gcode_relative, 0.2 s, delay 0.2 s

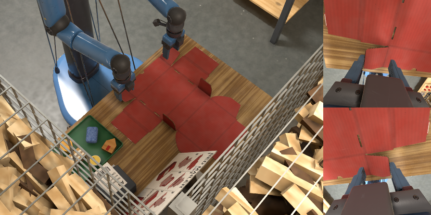R 396 -170 832, 0 6 -100, -1 -100 -6, 61. L 396 119 833, 0 -7 -100, 0 -100 7, 61. Base. Camera 1129 -846 2503, -30 38 -87, 74 67 4

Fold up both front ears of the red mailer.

T1 G91 G1 X0.0 Y-13.8 Z-9.9 A1.3 B0.0 C0.0 S59.5
T2 G91 G1 X2.8 Y13.4 Z-10.6 A-0.9 B-0.5 C-0.1 S60.0
